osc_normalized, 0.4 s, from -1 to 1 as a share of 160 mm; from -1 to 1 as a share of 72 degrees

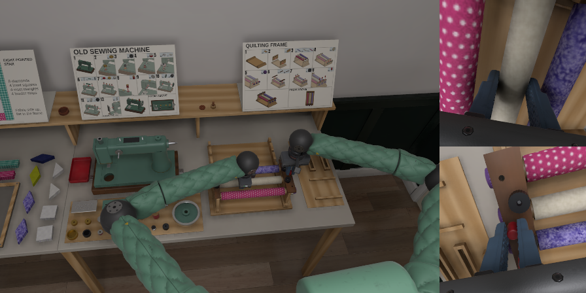R 748 -132 152, 0 -1 -100, 0 100 -1, 13. L 749 75 98, 21 0 -98, 98 0 21, 33. Base. Camera -58 310 1391, 61 -10 -78, -11 -99 4

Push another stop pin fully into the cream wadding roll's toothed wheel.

[0.001, -0.001, -0.039, 0.000, 0.000, 0.000, 0.86, 0.000, 0.000, 0.000, 0.000, 0.000, 0.000, 0.45, 0.000, 0.000, 0.000]
